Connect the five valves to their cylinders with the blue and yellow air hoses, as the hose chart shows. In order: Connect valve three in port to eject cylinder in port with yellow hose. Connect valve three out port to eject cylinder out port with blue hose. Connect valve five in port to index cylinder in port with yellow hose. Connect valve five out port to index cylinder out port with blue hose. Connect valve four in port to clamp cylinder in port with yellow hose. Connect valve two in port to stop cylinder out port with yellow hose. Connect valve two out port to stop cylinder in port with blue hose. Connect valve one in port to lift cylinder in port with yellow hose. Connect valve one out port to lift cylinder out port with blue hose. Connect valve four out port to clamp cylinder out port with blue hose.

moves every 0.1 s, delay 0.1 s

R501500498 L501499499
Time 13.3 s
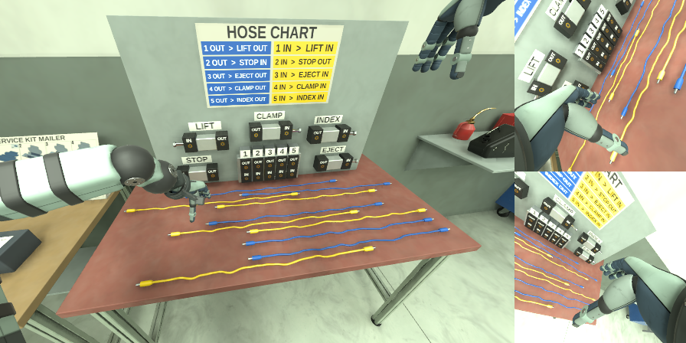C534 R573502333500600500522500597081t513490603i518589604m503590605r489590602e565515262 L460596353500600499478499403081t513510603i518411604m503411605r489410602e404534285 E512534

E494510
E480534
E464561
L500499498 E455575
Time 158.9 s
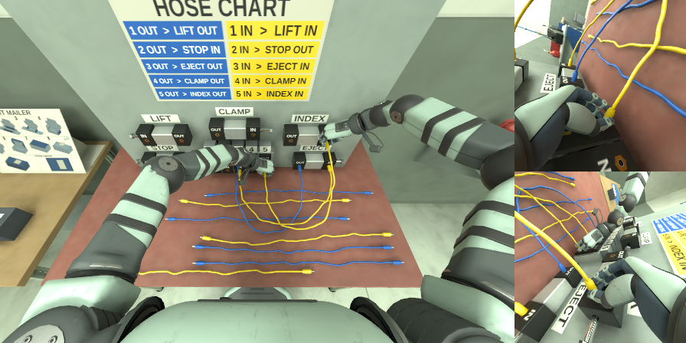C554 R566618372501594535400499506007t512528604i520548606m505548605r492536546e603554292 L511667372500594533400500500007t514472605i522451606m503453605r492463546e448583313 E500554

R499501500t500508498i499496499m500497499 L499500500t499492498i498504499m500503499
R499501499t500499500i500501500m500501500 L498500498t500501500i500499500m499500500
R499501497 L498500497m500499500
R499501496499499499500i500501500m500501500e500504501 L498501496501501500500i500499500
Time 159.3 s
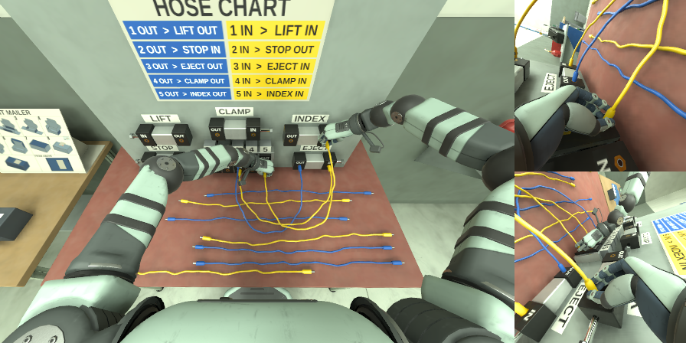C554 R566618372501594535400499506010t512527605i520549606m505549605r492536546e604554291 L511667371500594533400501499009t514473605i522450606m503452605r492463546e447583312 E500554

R499501494499497499500t500500499i500501500m500501500 L497501494t500500499m500499500
R500502493500496499500t500498500i500503500m500503500 L496501493501501500500t500502499i500497499m499498499
R500501493t501496500i500507500m500507500r500499503 L496500494t500505500i500493499m500494499r500501502
R499499495500499499500i500505499m500507500r500498505 L497500495t499504500i499494499m501494499r500501504
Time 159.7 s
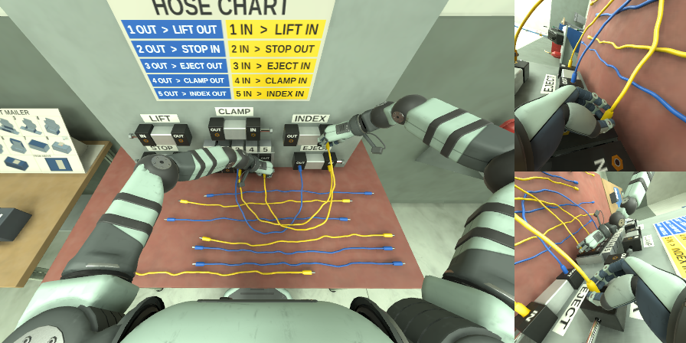C554 R566619369501594535400500503013t512525604i520550606m505551605r492536546e605554289 L510667369501594535400500501013t514474604i522449606m503449606r492463546e444582311 E500554

Rt501499500m500503500r500498505 Lt499501500i498497500m501495500r500501504
Rm500499500r500499505 Li498500500m502499500r500501505
Rt500501500r500500504 Li499501500m502501500r500501504
Lr500501504
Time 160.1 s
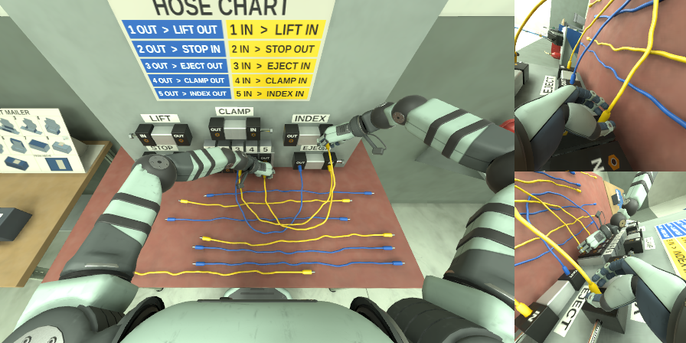C554 R566619369501594535400501502021t513523605i520555605m505556605r492533552e605554289 L510667368501594535400500501021t513477604i521444605m504443605r492465551e444582312 E500554

Rr500500502 Li500501500
hold
Rt500504500i499497500m500497500 L499499499501500500500t499497500i500504500m500502500
R499499499500499501500t500505500i499495500m500496500 Lt499496500i500505500m500504500
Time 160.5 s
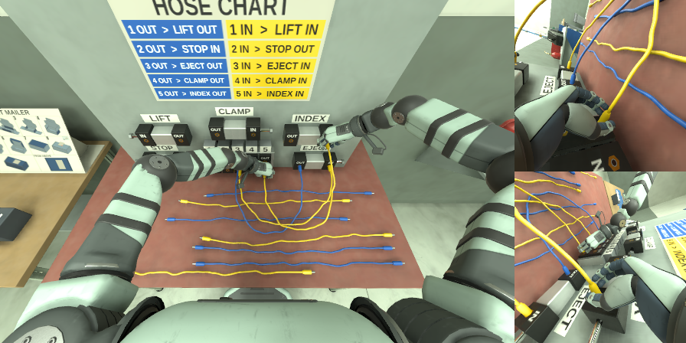C554 R566619369501594535400501502018t513524605i520555605m505554605r492533555e605554289 L510667368501594535400500501019t513476604i520446605m505445605r492466555e444582312 E500554

Rt500505500i500495500m500496500 L499499500t500496500i500506500
R499500499501500500500i500495500m500496500 Lt500496500i500506500m500504500
Rt500499500i500495500m500495500 Lt500496500i500501499m500504500
Rt500507498i499497499m500498499 Lt501500500i499502499m500499500
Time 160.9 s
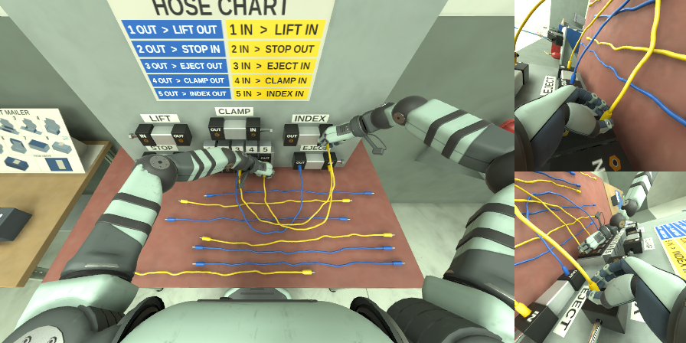C554 R566619369500593536400500501011t513527605i520550606m505551605r492533555e605554289 L510667369501594535400500501011t512473605i521450606m505448605r492466555e444582312 E500554

Rt502523491i498491496m500492495r500501498 Lt502486495i498508497m499505497r500500499
Rt505535482i497486493m499486492r500500497 L499499499500500501500t503473487i497516494m499512493r500500497
Rt505537479i497483491m499483490 Lt505465480i496520491m499517491
R499498499500500500500t505535480i497482491r500500498 L499498499t505467481r500500498
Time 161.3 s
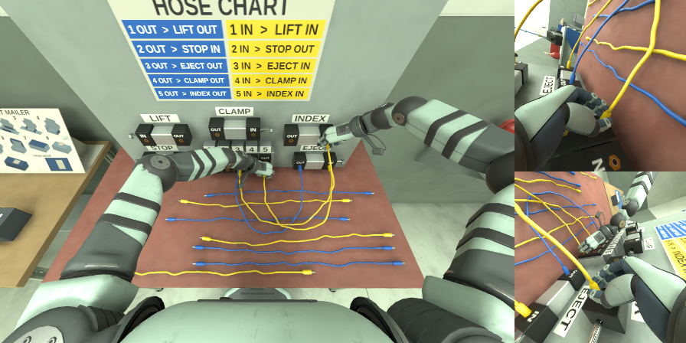C554 R566619369500593536400500501007t513530604i519550605m504550605r492534553e605554289 L510667369500594535400499501007t513470604i521451605m505449604r492466553e444582312 E500554

Ri498481491r500500498 L499498499i495520491r500500498
R499498501500499500500r500500498 L499498500500501499500r500500498
R499498502500498500500r500500498 L498498502501502499500m499517492r500500498
R500498504500498500500 L498498504501502500500
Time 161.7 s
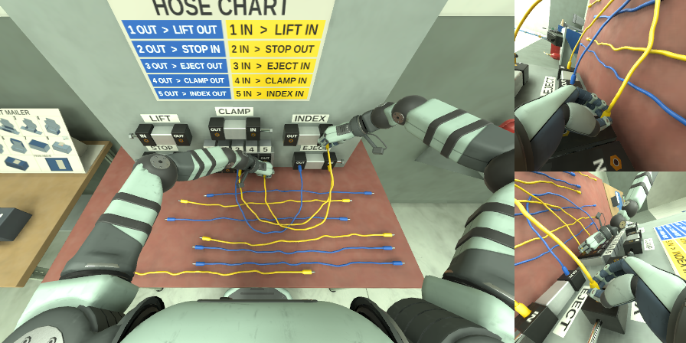C554 R566619369500594535400500500007t513530604i518550605m505550605r492534551e604554290 L510667369501594535400500502006t513469603i520451606m505449604r492466551e444582312 E500554

R500499504t504533481r500500498 L498499504500502500500i495521490r500500498
R500500504
R500500504501500500500 L499500503
Rt502533481r500501499 Li494520490r500499498
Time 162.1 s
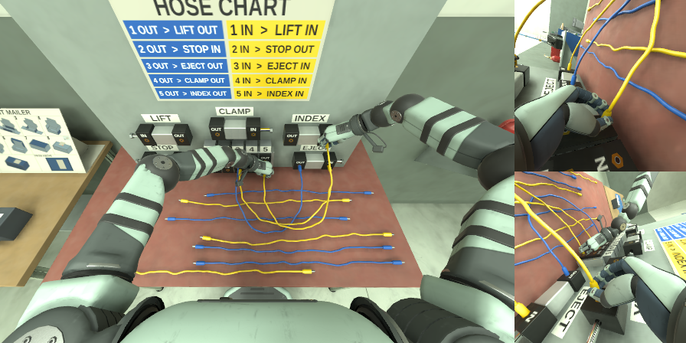C554 R566619371499594535400499498007t514531604i518550605m505550604r492534549e603554292 L510667370502594535400500505007t514470604i522451606m509450604r492466549e446582313 E500554

hold
R501499504501500500500 L499500503
R502499504501499500500r500501499 L499500505501499500500
R502499505501498499500 L499500506
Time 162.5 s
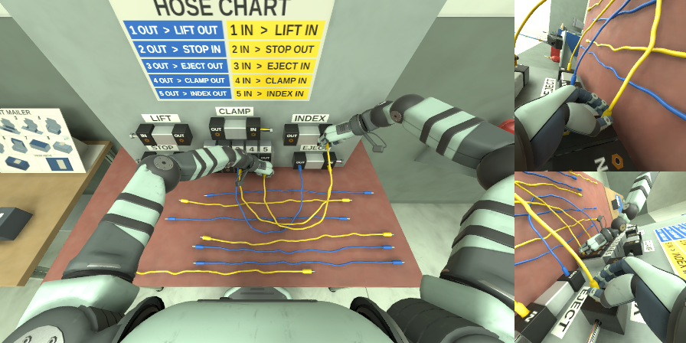C554 R567619371498594535400499497007t514531604i518550605m505550604r492535548e603554292 L510667371502594535400500505007t514470604i521451606m508450604r492465547e446583313 E500554

R502499506 L498500507
R502499507501499500500 L497500508500500500500
R502500507 L497499509
hold
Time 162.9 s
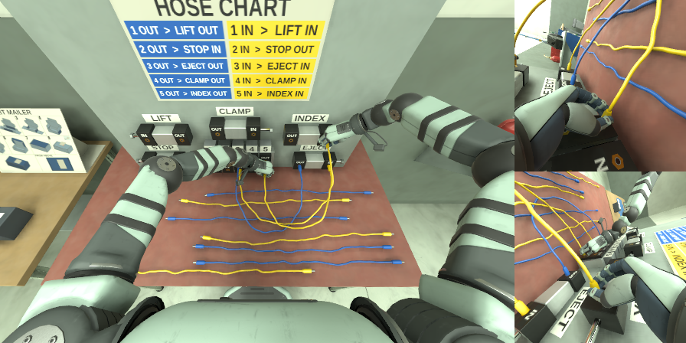C554 R567619372497594535400499494007t514531604i518550605m505550605r492536547e602554294 L510667372502594535400500505007t515470604i521451606m508450604r492465547e447583313 E500554

R501499507t501532482r499501500
R501499507 L497500508
hold
hold
R501499508 L496500509502500500500
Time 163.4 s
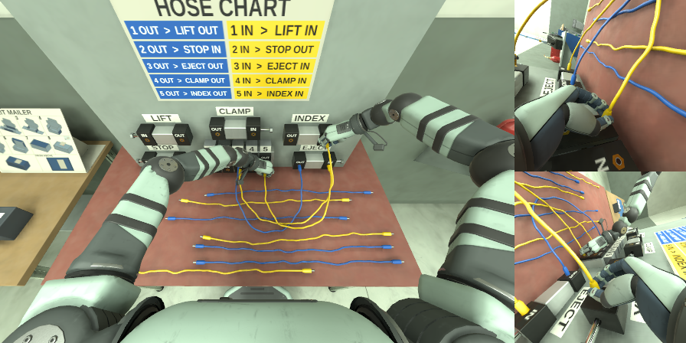C554 R567619372497594535400499494007t514531604i518550605m505550605r491536547e601555295 L510667372502594534400500505007t516469603i521450606m508450604r492465547e448584314 E500554

R502499509501500500500 L496499510t501469482m496516491r500499500
R502499510 L496499511501500501500
R502499511501500499500 L495500513
R502499512t504534480m499483491 L494500514501499500500t502469481m501515492
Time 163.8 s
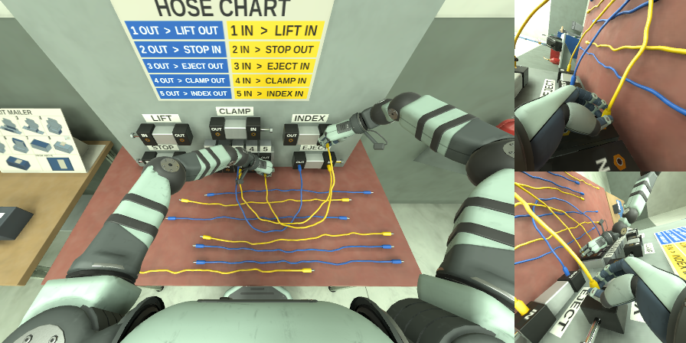C554 R567619373497594534400499493007t514531604i518550605m505550605r491536547e600555296 L510667373503594534400500508006t516469603i521450606m502451604r492464547e449584314 E500554

R502499512502500500500
hold
hold
L494500513
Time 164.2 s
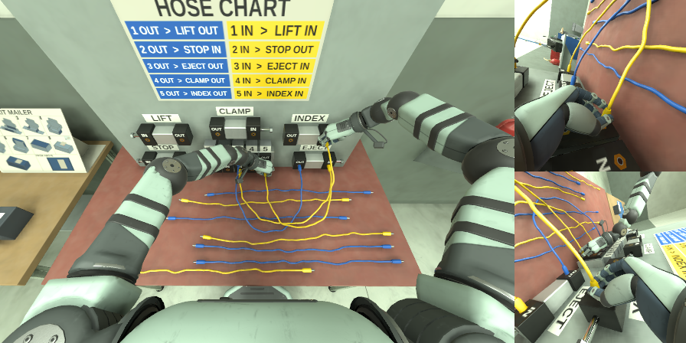C554 R567619374496594534400499492007t515532603i518552605m504551605r491536547e599555297 L510667373503594534400501508006t517468603i521449606m501451603r492464547e449584314 E500554

hold
L494500513502498501500
R501500505 L493500513502499501500
R500500503 L492500514502500500500
R499499501 L491500514502500500500
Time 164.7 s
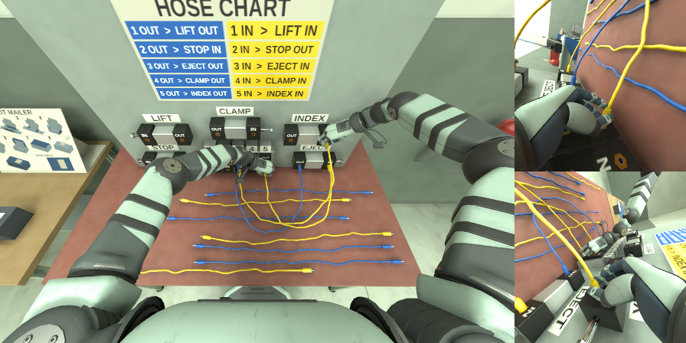C554 R567619373497594535400499492007t514532603i518552605m504551605r491536547e600554296 L510667373504594534401500510005t518468603i521448606m501451603r492464547e450585314 E500554

R499499499 L491500514
R498499498
R498499498 L491500512
R498499498
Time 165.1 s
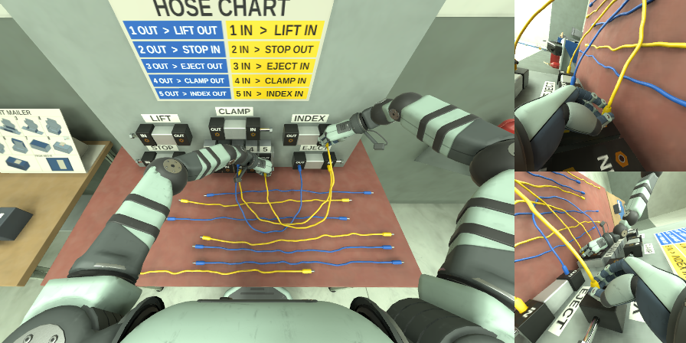C554 R567619372497593536400500492007t513532603i518551605m504551605r491536547e601554294 L510667373505594534401501512005t520467602i521448606m501451603r492464547e449585313 E500554

hold
hold
L493499508
L494498505
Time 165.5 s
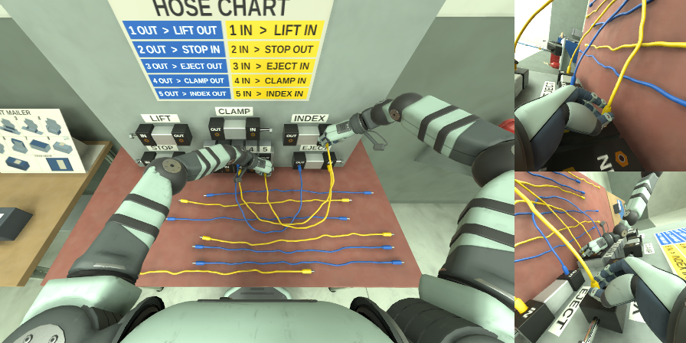C554 R567619372497593536400500493007t513532603i518551605m504551605r491536547e601554294 L510667373505594534401501512005t520467602i521448606m501451603r492464547e449584313 E500554

L495498502
L495497499
L496497498
L497498498t500471483
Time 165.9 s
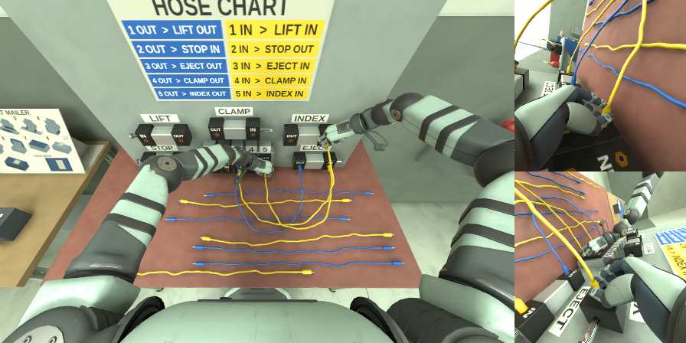C554 R567619371497593535400500493007t513532603i518551605m504551605r491536547e601554292 L509667371504593536401500511005t518467602i521448606m500450604r492464547e446582312 E500554

hold
hold
Lt500477489i497518493m504512494
Lt500492497i499506498m502504498
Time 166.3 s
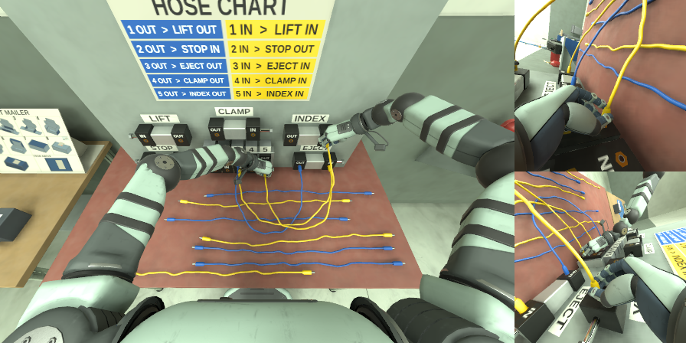C554 R567619370497593535400500493007t513532603i518551605m504551605r491536547e602553291 L510667370504593536401500510005t518467602i521448606m500450604r492464547e446582312 E500554

L497499498t500500499i499500500m499500500
Rt506533480 Lt500500499i499499500m499499500
Li499499500m499500500
Lt500500499m499500500
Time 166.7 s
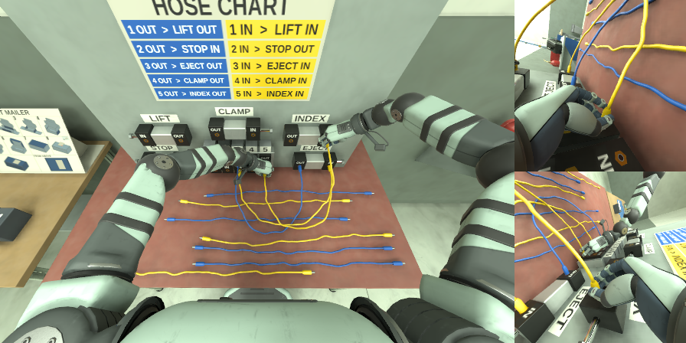C554 R567619370497593535400500493007t513532603i518551605m504551605r491536547e602553291 L509667370504593536400500510009t518469603i521446607m500448604r492464547e445582312 E500554

Lt499504500i499497499m500497500r500501502
Lt498505501i499496499m500496500
Lt499503501m501496500
L500499497500499500500t498502501i500499500m502498500r500501502
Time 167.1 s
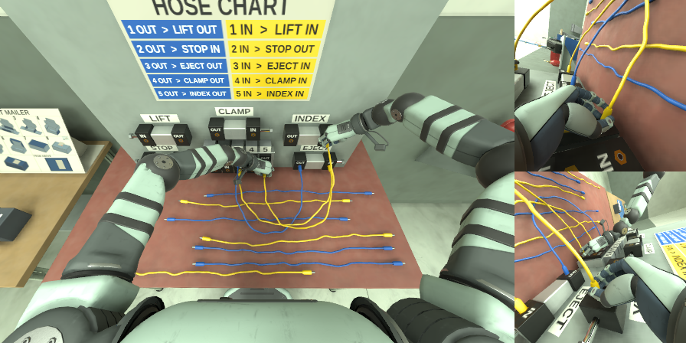C554 R567619370497593535400500493007t514532603i518551605m504551605r491536547e602553291 L509667370503593536400500510015t517472602i520444606m499446604r492465548e446582312 E500554

L500499496500497500500t498502501i500501500m503500501r500501504
L500500495500495500500t497502501i500502500m503501501r500501505e499505500
L500500495499495500500i500502500m503501501e499506499
L500501495499496500500t498501501r500500503
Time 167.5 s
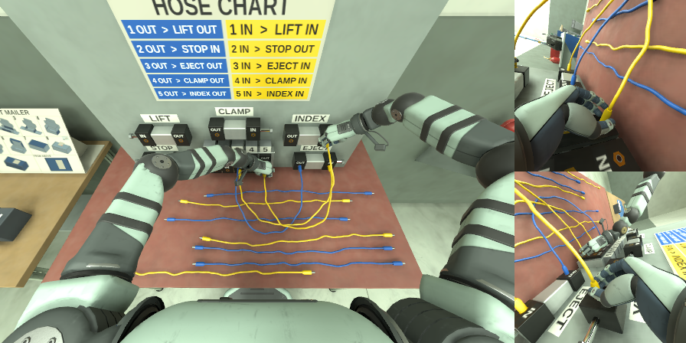C554 R567619370497593535400500492007t514532603i518551605m504551605r491536547e602553291 L510667369501594535400500504019t514476604i520443606m503444605r492466553e444582311 E500554

L500500497500497500500m502500500
hold
hold
L499499498t500498500i500503500m500502500
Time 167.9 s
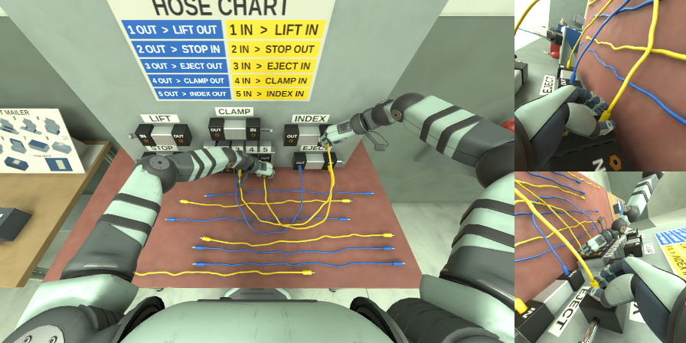C554 R567619370497593535400500492007t514532603i518551605m504551605r491536547e602554291 L510667369500594535400500501019t513476605i520444606m505445605r492466555e444583311 E500554

L499499498501501500500t500494500i500507500m500505500
Lm500505500
L499499498t500494500i500507500m500505500
Lt500499499i500507499m500500499
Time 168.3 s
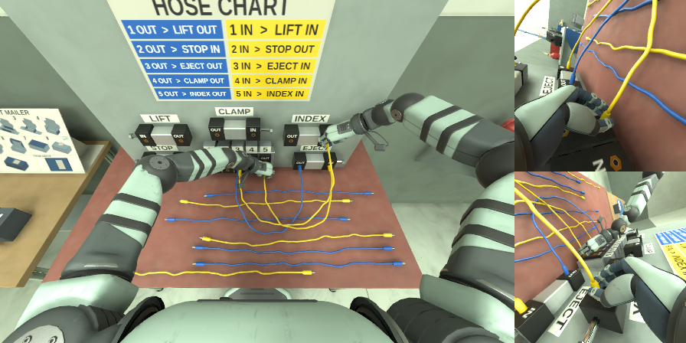C554 R567619370497593535400500492007t514532603i518551605m504551605r491536547e602554291 L510668368500593536400500502010t513472605i520450606m505448606r492466555e444583311 E500554

Lt500491497i499505498m500505498
Lt502476490i497511495m499511495r500500498
Lt505465481i496516492m499517491
Lt506464479i496518491m499518490r500500497
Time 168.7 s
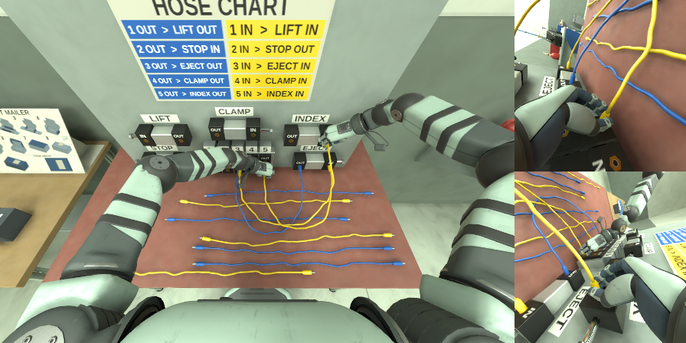C554 R567619370497593535400500492007t514532603i518551605m504551605r491536547e602554291 L510668368500594535400500502007t513470604i519453605m505449605r492466554e444583311 E500554

L498498499
L498498500t505466480i497518491r500500498
L497499501500501499500m499519490r500500498
L497499503500502499500i495518491r500500498
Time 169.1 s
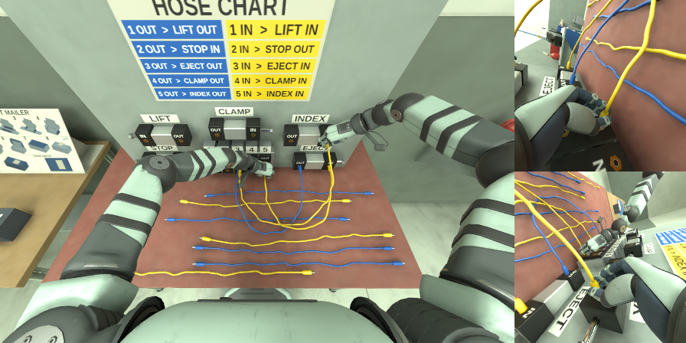C554 R567619370497593535400500492007t514532603i518551605m504551605r491536547e602554291 L510668369501594535400500502004t513468604i521454605m505449605r492466552e444583311 E500554

L496499504
Lt505466480r500500498
L496499504501500500500
hold
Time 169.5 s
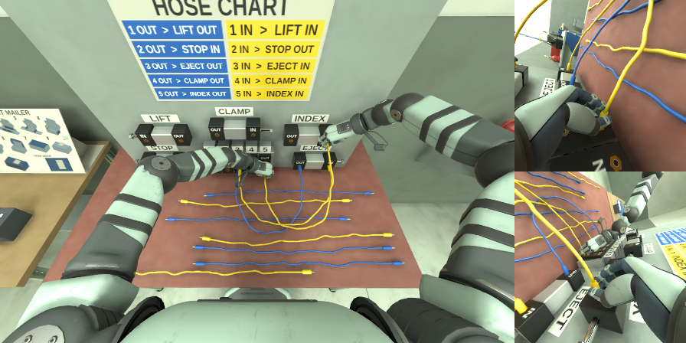C554 R567619371497593536400500492007t514532603i518551605m504551605r491536547e602554292 L510668369502594535400501505004t514468604i520453605m505449605r492466549e444583312 E500554

Lr500499499
hold
L496499505
L495500505r500499499
L495500506501500501500
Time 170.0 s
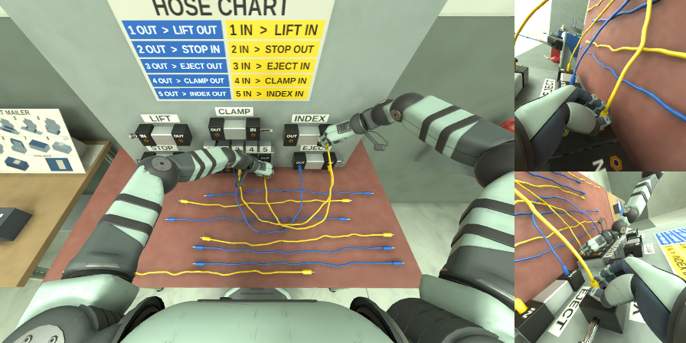C554 R567619371497593536400500492007t514532603i518551605m504551605r491536547e602554292 L510668369503594535400501506004t514468604i520453605m505449605r492465548e445584312 E500554

L495500507
L494499507
L494499507501499500500
hold
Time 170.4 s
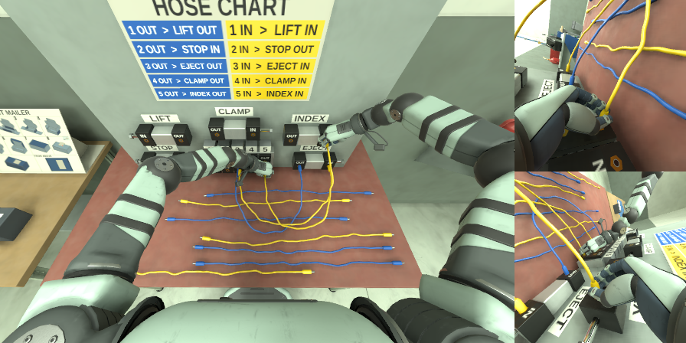C554 R567619371497593536400500492007t514532603i518551605m504551605r491536547e601554293 L510668370503594535400500507004t515468604i520452606m505449605r492464547e445584312 E500554

L494499507
hold
hold
L493499508501499500500
L493499509
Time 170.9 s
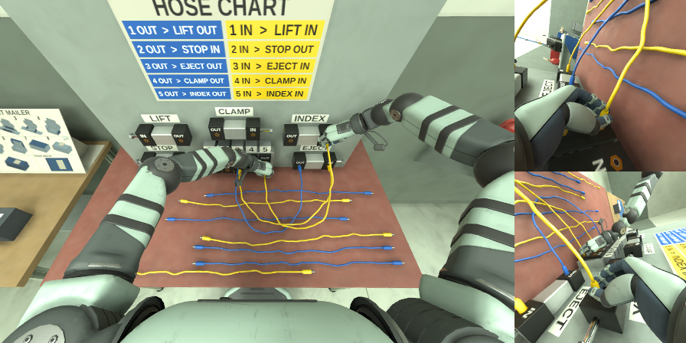C554 R567619371497593536400500492007t514532603i518551605m504551605r491536547e601554293 L510668370503594535400501508004t515468604i520452606m505449605r492464547e446584312 E500554

L493499509501499500500
L492499510501499501500
L492499511501499501500
L492499511502499500500
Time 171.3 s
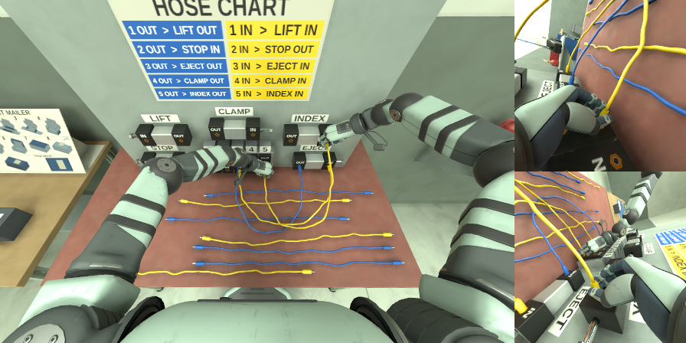C554 R567619371497593536400500492007t513532603i518551605m504551605r491536547e601554293 L509668371503594534400500510004t515467603i520452606m505449605r492464547e446584312 E500554

hold
hold
hold
L494499504
Rt507533480 L496499501
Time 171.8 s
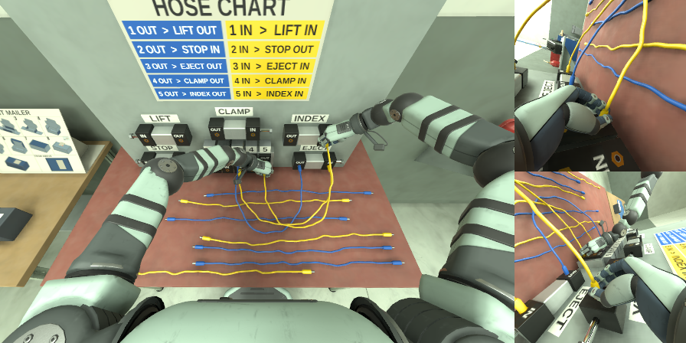C554 R567619371497593536400500492007t513532603i518551605m504551605r491536547e601554293 L509668371504594535401501510004t515467603i520451606m505448605r492464547e447585312 E500554

R499499498 L497499498
L498498496
L498498495
L498498495
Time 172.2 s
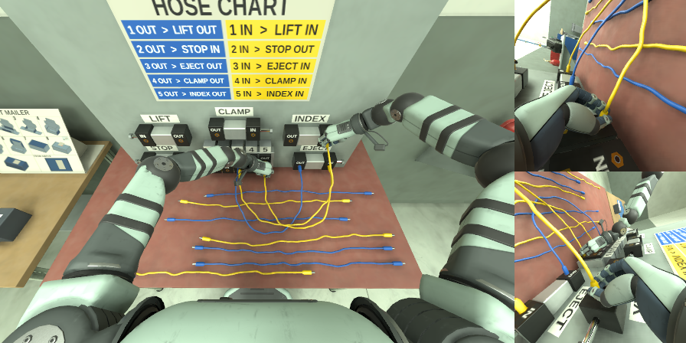C555 R567619370497594535400500492007t515532604i518551605m504550605r491536547e602554291 L509668370503593536400500509004t514467603i519452606m505448605r492464547e445583311 E500554

L499499495
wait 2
Rt503518492i500489496m501491496 L499499497t504470483i497518492m499518491
R499499498t500499500i500499500m500499500 L499499499t502484493i499508496m500510495r500501503
R499498498i500501500m499500500 L499498498t500503500i500496499m499499499r500502506
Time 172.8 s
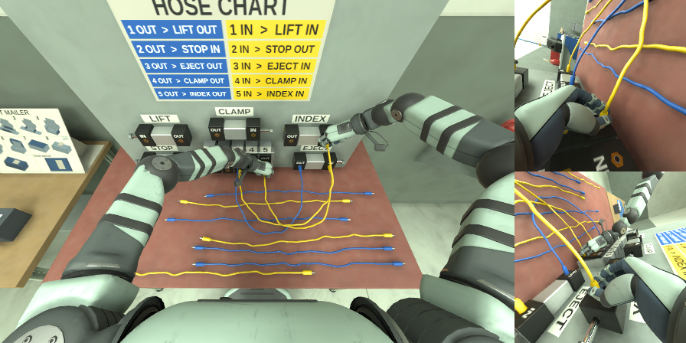C555 R567619370497593535400500492007t515531604i518552605m504551605r491536547e602553291 L509668369503593536400500508004t513467604i519452606m506448605r492464547e445583311 E500554

R499496497i499501500m499501500 L498497497t499510501i500492500m498495500r500501505
R499492495t501501500i499501500 L499492494t499511501i500492500r500501505
R499487492t501500500m500501500 L499486491i500494500m500497500
R499481485t500496500i500504500m500504500 L498482484t500503500i500498500m500499500
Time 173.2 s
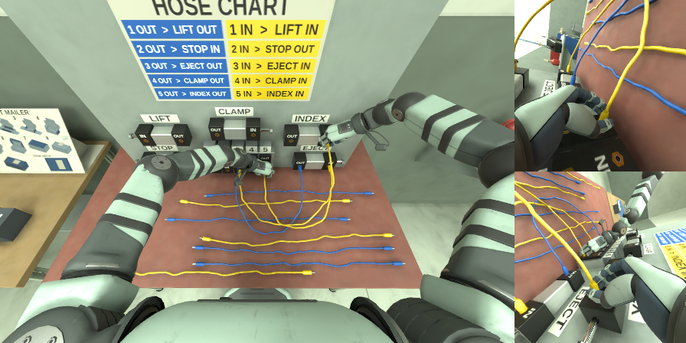C555 R567618369497594535400500493012t514529604i518554606m503552605r491536547e603553290 L509666369503593536400500509018t513475604i520445605m505444605r492466553e444582311 E500554

R500479480t499494500i501504500m501504500r500499504 L496479479500499500500
R503483485499503500500i502502500 L491483479499494499500t500499500i500501500m500501500
R506490493499505500500t499497501m501501500r500499504 L485488480498489498500e472493495
R507493497499506501500m501500500r501499504 L481489480498485498500e469497493
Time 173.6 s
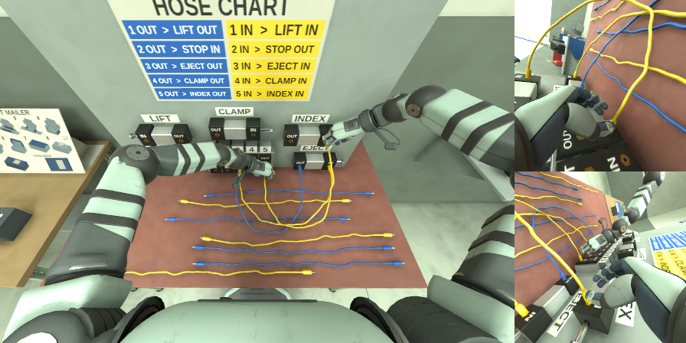C554 R568610364498594535400500495020t514524604i518557606m504556605r491536550e607549285 L508659362502593535400501504022t512478604i520443605m505443605r492466555e435574312 E500554

R508492498499507501500t499499500r501499504 L478488479498483498500e468495491
R510492497499508501500i501499500 L477487477498482497500
R510492496499508501500r500499502 L478488476498482497500
R510493495499509501500 L479488478498483497500
